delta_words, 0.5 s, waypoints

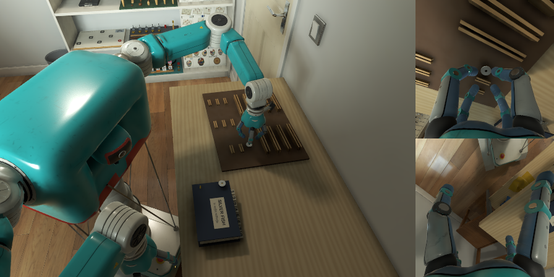R -152 649 189, -1 100 -1, 99 2 16, 126, tips 0 -72 123, 95 0 110, 0 72 123, -95 0 110. L 161 726 675, -1 100 -1, 99 0 -16, 36, tips 0 25 123, 25 0 123, 0 -24 123, -24 0 123. Base. Camera 1549, 0 74 67, 100 0 0

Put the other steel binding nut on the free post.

R right 0t500501500i501500499m500499500r498500498 L right 1 down 6 ccw 42 open 1i500500499m500500500r500500500 B500500500
